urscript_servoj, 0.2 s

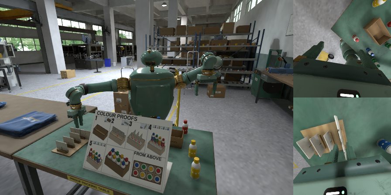R joints 136 99 -117 106 -135 122 -94, 360 -542 955, 0 0 -100, -87 50 0, 25. L joints 150 51 -115 103 163 -121 89, 447 274 1147, 0 0 -100, 0 -100 0, 110. Torso joints 268. Base. Camera 1319 -252 1432, -94 16 -31, 17 99 -1
servoj([2.3696, 1.7289, -2.0493, 1.8540, -2.3587, 2.1375, -1.6405]) # right
rq_move(197) # right
servoj([2.6095, 0.8851, -2.0150, 1.7983, 2.8480, -2.1083, 1.5518]) # left
rq_move(0) # left
set_torso([0.268])
set_base([0.000, 0.000, 0.0000])

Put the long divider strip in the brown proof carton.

servoj([2.3652, 1.7297, -2.0626, 1.8530, -2.3479, 2.1108, -1.6262]) # right
